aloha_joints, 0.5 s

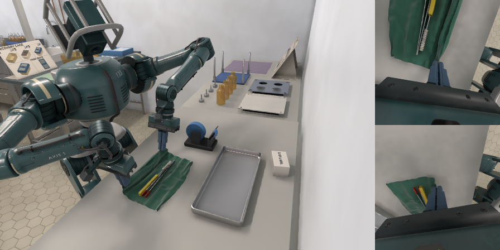R joints 81 54 -78 114 99 -88 -45, 392 -174 931, -11 22 -97, -96 -26 5, 2. L joints 113 31 -113 123 -79 56 12, 348 39 930, 1 -26 -97, -96 -26 6, 2. Torso joints 352. Base. Camera 933 -485 1440, -57 67 -48, 77 63 -5
[1.972, 0.547, -1.978, 2.150, -1.373, 0.974, 0.202, 0.02, 1.418, 0.940, -1.366, 1.991, 1.735, -1.542, -0.782, 0.02, 0.352, 0.000, 0.000, 0.000]

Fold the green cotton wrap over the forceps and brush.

[1.999, 0.467, -2.044, 2.295, -1.662, 0.935, 0.506, 0.04, 1.343, 1.072, -1.371, 2.185, 1.590, -1.389, -0.753, 0.03, 0.352, 0.000, 0.000, 0.000]
